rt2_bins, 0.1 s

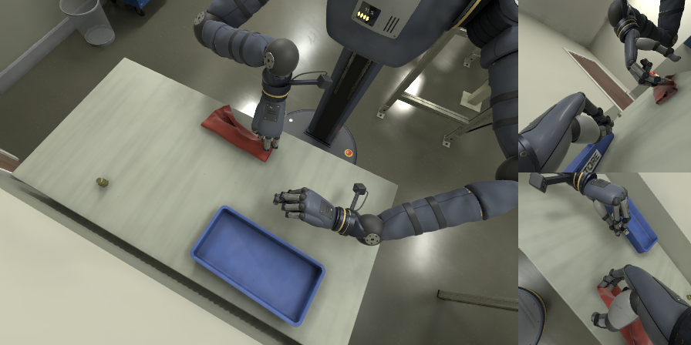R 422 -87 930, -24 -10 -97, 90 35 -26, 48, tips 15 15 125, 24 78 125, 6 78 125, -10 40 66, -21 39 60. L 578 27 931, 30 -77 -56, -4 57 -82, 0, tips 15 -43 125, 24 -50 125, 6 -49 125, -10 -41 62, -22 -40 56. Camera 756 48 1536, -33 -16 -93, -54 84 5

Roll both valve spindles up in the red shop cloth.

0 130 128 126 128 128 128 156 128 128 128 128 128 128 128 128 128 128 128 128 128 128 128 128 128 128 128 128 128 255 128 128 128 128 128 128 128 128 128 128 128 128 128 128 128
